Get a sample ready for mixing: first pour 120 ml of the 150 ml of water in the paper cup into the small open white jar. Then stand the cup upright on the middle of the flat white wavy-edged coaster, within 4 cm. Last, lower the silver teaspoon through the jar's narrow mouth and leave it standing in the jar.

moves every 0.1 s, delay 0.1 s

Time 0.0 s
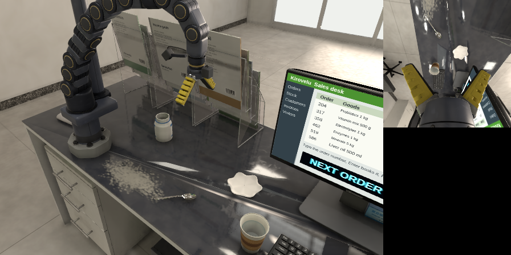C534 R504594422500600500564500577088e463535444

hold
R499501500500502500500
R499502499500504501500
R498503498501509501500
R497504498502514501500
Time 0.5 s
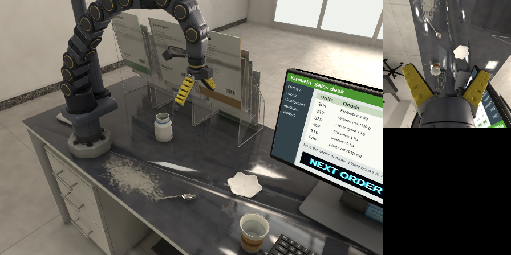C534 R504595421499600500569501572088e463536444

R496506497503520502500
R496509495504525503500
R495510494505528503500
R495510493506529503500
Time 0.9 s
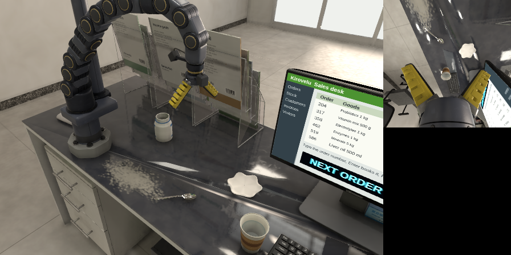C534 R502598420496600507590500544088e464538440

R497511493508530503500
R498512492509530502500
R499513491510529501500
R500514491511529499500
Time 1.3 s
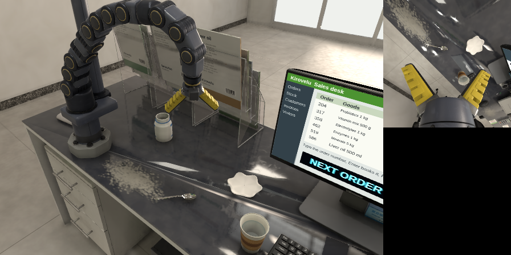C534 R501603416499598521600501501088e463543431

R502516491511529498500
R503516489512528497500
R503517488512527496500
R505519488512528494500
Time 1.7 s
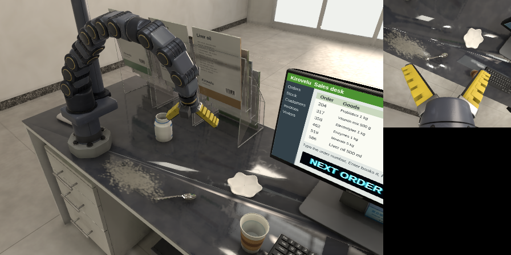C534 R502609413512593534594500465088e460547424

R507520487512528493500
R507522486512527492500
R509523485510526490500
R511524484509527488500
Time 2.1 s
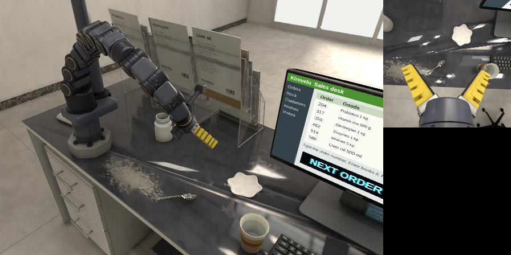C534 R505618407538584539572501430088e454555416

R512525483509527487500
R513525481508526486500
R514525481507526485500
R515526481505526483500
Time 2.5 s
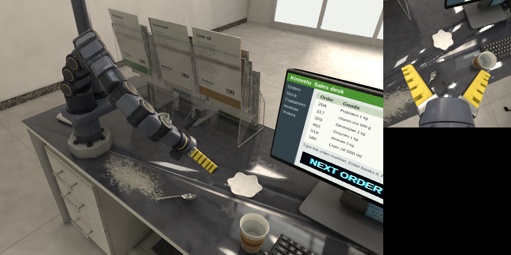C534 R512630398570567527535501406088e446569410

R516527480503526483500e495539504
R517528479502525483500e502542508
R516527480500524483500e509541512
R514525481498522485500e513538513
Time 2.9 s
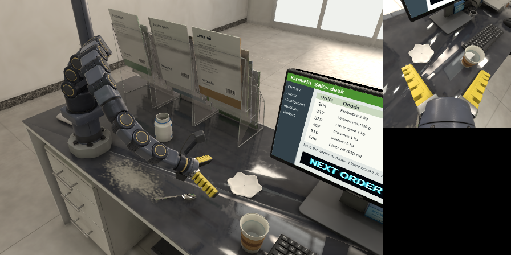C534 R518642389589546499499501400088e447587413

R514522482497520485500e519535513
R514522481496520486500e525538517
R514523479496520486500e531542522
R513520480495519486500e533543523
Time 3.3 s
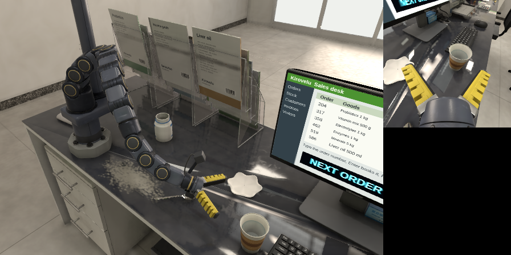C534 R523651382592529474473500404088e454598418

R512518484494517488500e530541521
R510513488495513491500e523533516
R507508493496508494500e515522510
R504504497498505496500e508512505
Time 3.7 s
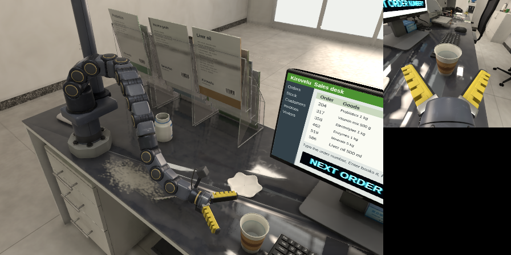C534 R528659376587513453453500412088e465615426

hold
R501500500
hold
hold
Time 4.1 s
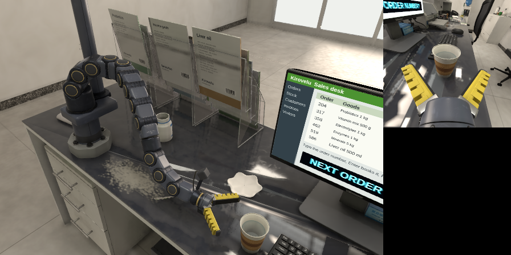C534 R528659375586511450450500413088e468618427

R502501499
R504503498
R508506496
R513510493
R518513491e510520493
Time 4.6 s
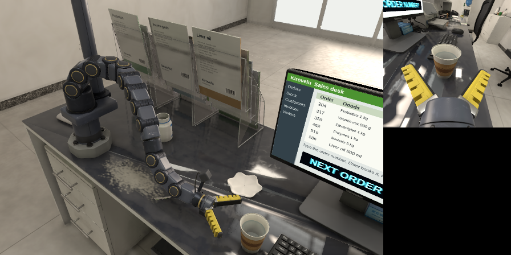C534 R530661374586511450450500413088e469620427

R520515489e509521488
R520513489e507521488
R519510489e504520489
R515508491e501518491
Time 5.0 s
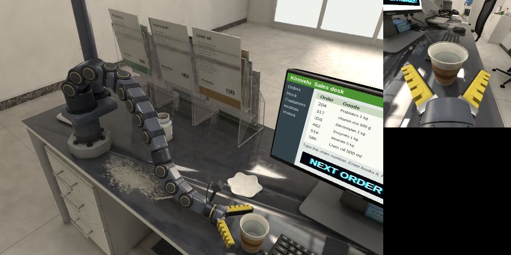C534 R538666370586510451450500413088e473629423

R513503493e500513492
R509502495e499509492
R505501497e498504492
R503500498e498501494
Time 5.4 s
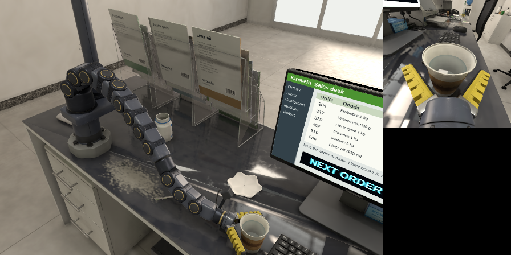C534 R544669366586511450450500413088e473635419

hold
hold
R500499499499500500475
hold
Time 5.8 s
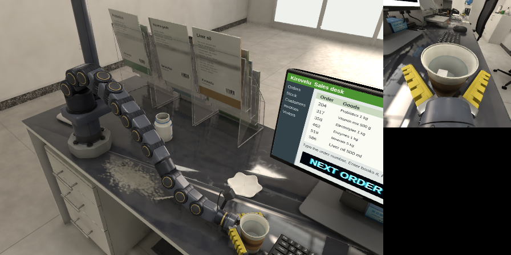C534 R545669366586511450450500413088e473636418

hold
hold
R500499500500500500490
R500499500500500500490
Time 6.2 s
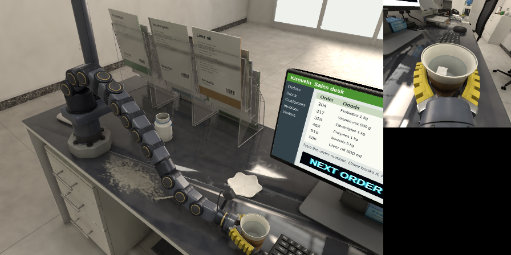C534 R545669366586510450450499413064e473636418

R500499500500500500479
hold
hold
hold
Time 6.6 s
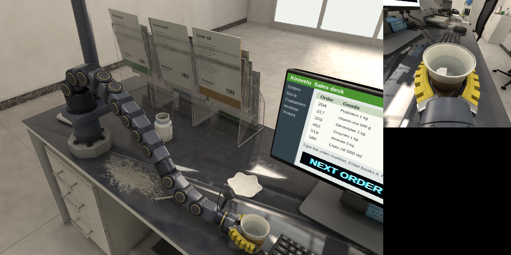C534 R545669366586511450450499413055e473635418

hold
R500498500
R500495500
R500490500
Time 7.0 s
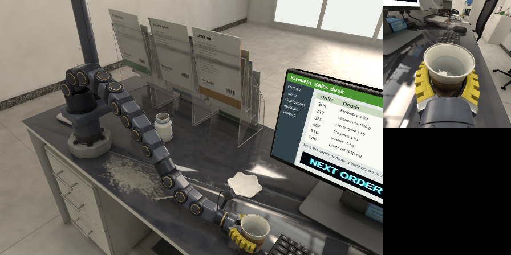C534 R545668366586511450450499413054e473635418

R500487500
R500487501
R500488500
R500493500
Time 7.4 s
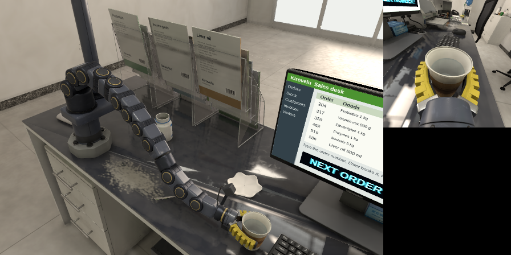C534 R545663366586510450450499413066e474627417

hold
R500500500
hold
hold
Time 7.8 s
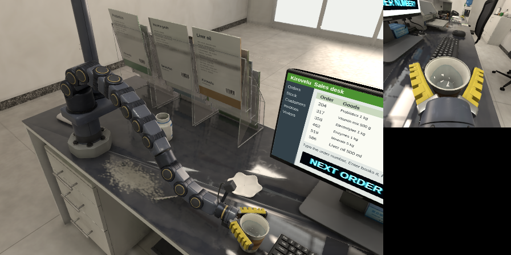C534 R545662366586510450450499413080e474626417

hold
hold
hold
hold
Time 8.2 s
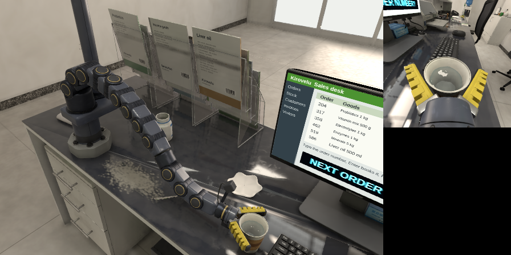C534 R545662366586510450450499413076e474626417

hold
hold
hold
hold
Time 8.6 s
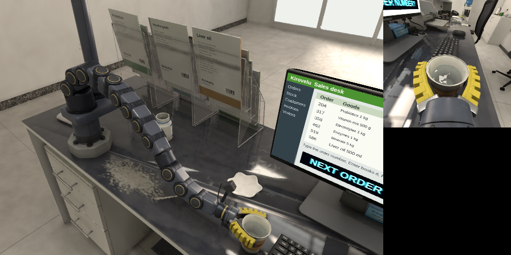C534 R545662366586510450450499413062e474626417

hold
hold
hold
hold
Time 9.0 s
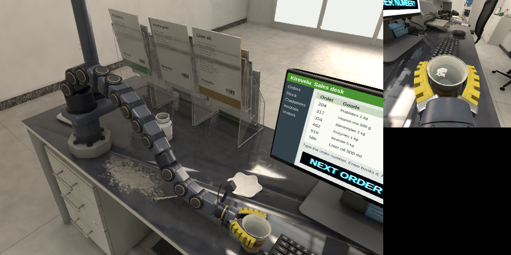C534 R545662366586511450450499413060e474626417

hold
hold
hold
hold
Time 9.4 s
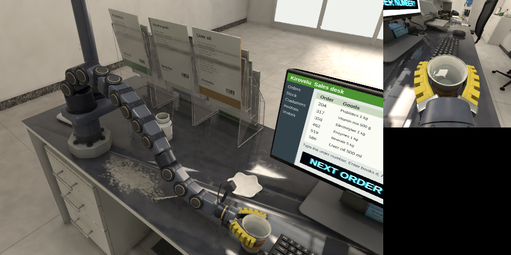C534 R545662366586511450450499413059e474626417

hold
R500500500500500500522
hold
hold
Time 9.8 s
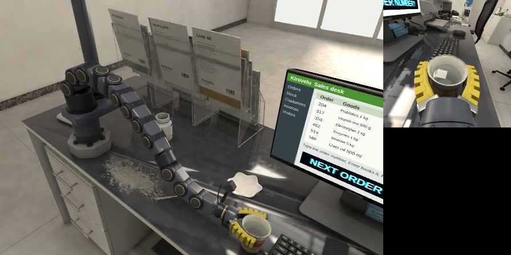C534 R545662366586510450450499413063e474626417

hold
R500501500
R500503500
R500506500
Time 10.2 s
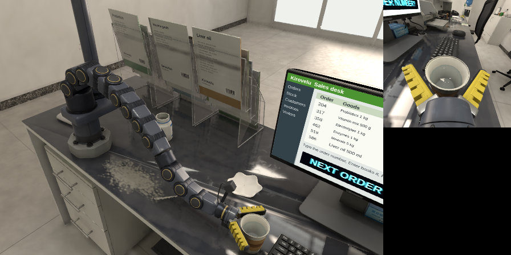C534 R545662366586510450450499413087e474627417

R500510500
R501512500
R501511499
R501509499
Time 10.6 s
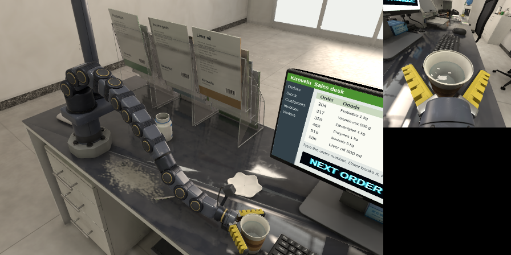C534 R545666366586511450450499413087e473633418

R500508500
hold
R500500500
R500500500500500499476
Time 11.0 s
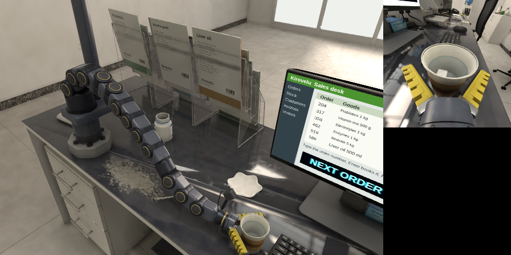C534 R545669366586511450450499413087e473636418

hold
hold
hold
R500499500500500500490
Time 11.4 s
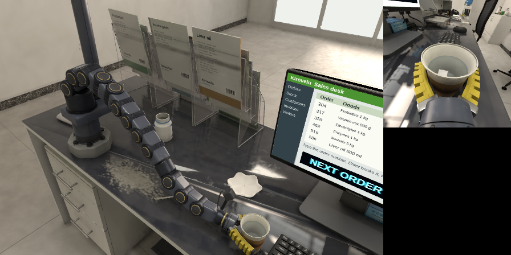C534 R545669366586510450450500413066e473636418

R500499500500500500490
R501499500500500500490
R500499500500500500490
R500499500500500500490
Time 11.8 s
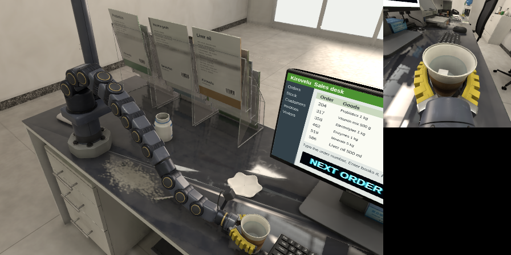C534 R545669366586510450450500413058e473636418

R500496500500500500490
R500493500500500500490
R500488499500500500490
R500487500
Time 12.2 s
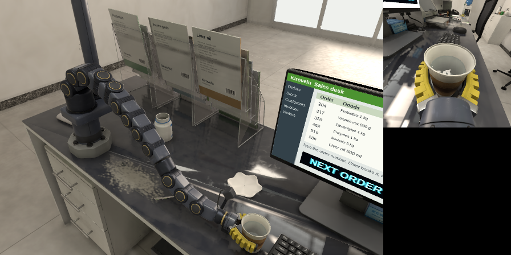C534 R545667366586510450450500413055e473634418

R500488500
R501490500
R500494500
hold
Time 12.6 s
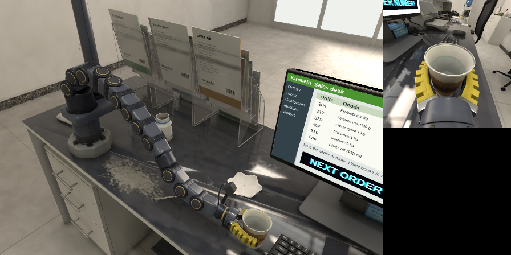C534 R545662366586510450450500413054e474627417

hold
hold
hold
R498500502500498500500
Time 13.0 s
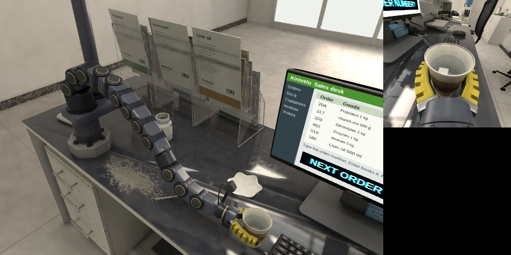C534 R545662366586510450450500413054e474627417

R495499507500496500500
R490498514500492501500
R487496521500488501500
R480497528500484500500
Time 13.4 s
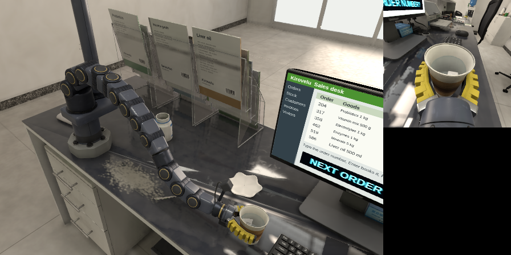C534 R542661370590511458457499409054e471621415

R476496535500480500500
R472496540501476501500
R469495544501474501500
R467495546500474501500
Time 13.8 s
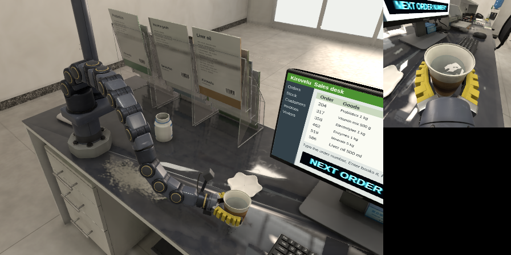C534 R531660385598512486486500401054e460612407

R468495546499473501500
R468495546500473502500
R467496546500473502500
R466495546499474502500
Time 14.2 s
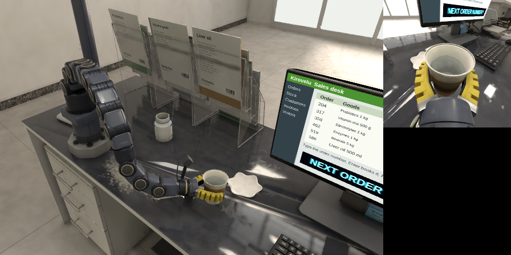C534 R519658403597514519519500402054e452607403

R467495546499474502500
R467495545499473502500
R466496545499473502500
R467496546498474502500e504490510
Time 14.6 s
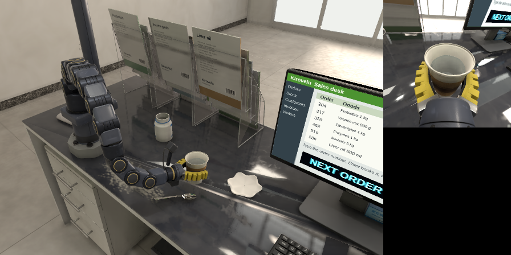C534 R505656422583517553554500416054e447602401

R467496547498474502500e508489515
R465497548498473502500
R465496547498473502500
R467497546497474501500
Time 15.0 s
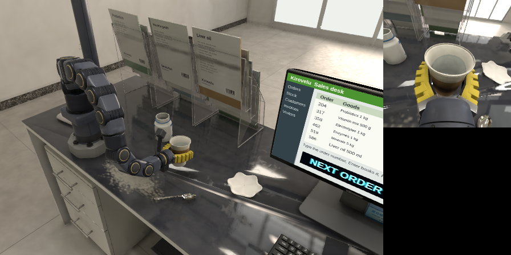C534 R490654442557521579581500441054e450598406

R468496546496474501500
R471496544495476502500
R474496541494479502500
R481496535493484501500
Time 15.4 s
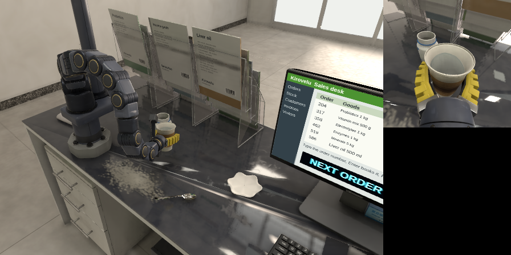C534 R475653464521528594598500478054e461591423

R487496528491488501500e518484545
R492498522491492501500
R497498515492496501500
R499498509494499501500
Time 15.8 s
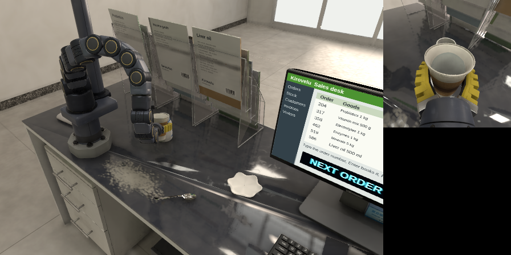C534 R470652475506539592600500493054e467584439

R500498505496500500500
hold
R500500501
hold
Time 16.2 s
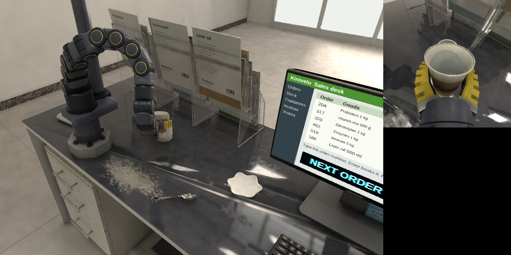C534 R470651477506544590600500493054e468583442

hold
hold
hold
hold
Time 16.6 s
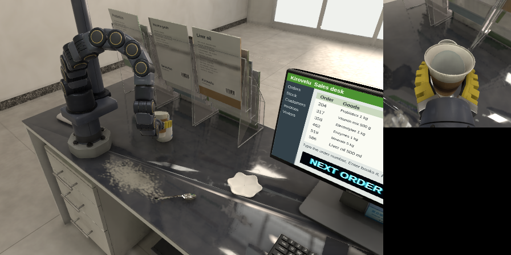C534 R470651477506544590600500493054e468583442

hold
hold
hold
hold
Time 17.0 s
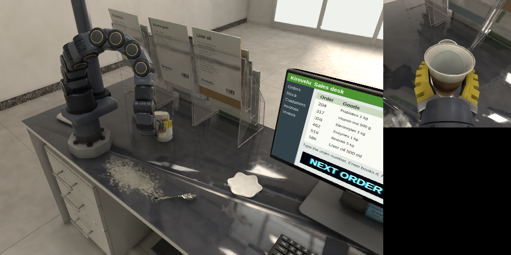C534 R470651477506544590600500493054e468583442

R500499500496500501500
R500499501491500501500
R501499504485500501500
R501498505478500501500
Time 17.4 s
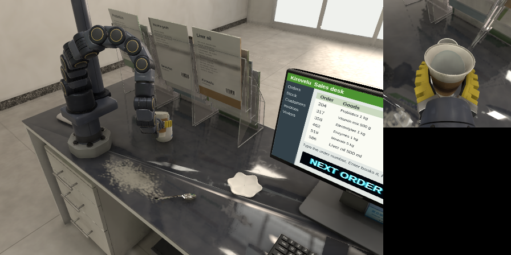C534 R470651477506551586600500493054e468578449

R501497503469499502500
R500496502464500503500e490466575
R500497501472500502500e489477560
R500497500483500501500e491488535
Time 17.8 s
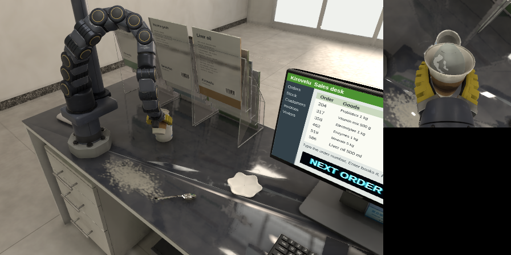C534 R470650479504580560600500494054e466567470

R501497500490500501500e494493521
R500497500492500501500
R499498500492500500500
R500498500492500500500
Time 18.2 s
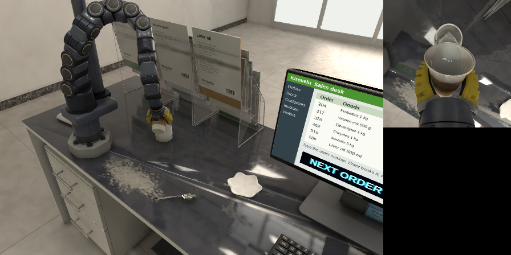C534 R470649479502591542600500494054e462562483

R500498500493500501500
R500498501493500501500
R500498501493500500500
R500498501493500500500
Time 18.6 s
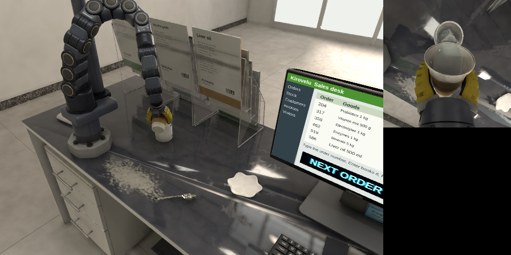C534 R471648479502594533600500493054e461561488

R500498500494500501500
R500498501494500501500
R500498501494500501500
R499498501494500501500
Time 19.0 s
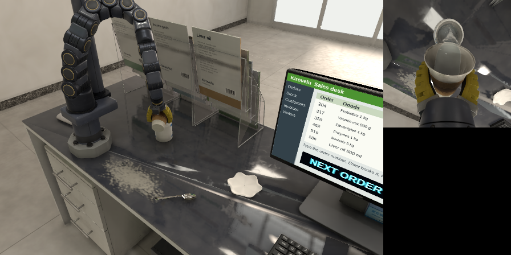C534 R471648479501597524600500493054e458560494

R500499501495500500500
R500499501497500500500
hold
hold
